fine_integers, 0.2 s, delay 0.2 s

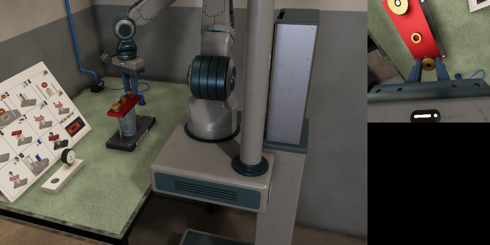R 394 -142 166, 2 1 -100, 95 -32 1, 27. Base. Camera -162 836 671, 30 -81 -50, -95 -32 -5
39436,-14188,16566,25487,18311,267,2721,0,0,0

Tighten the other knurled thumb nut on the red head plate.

39335,-14344,16450,31028,5439,155,2117,-3,1,-4
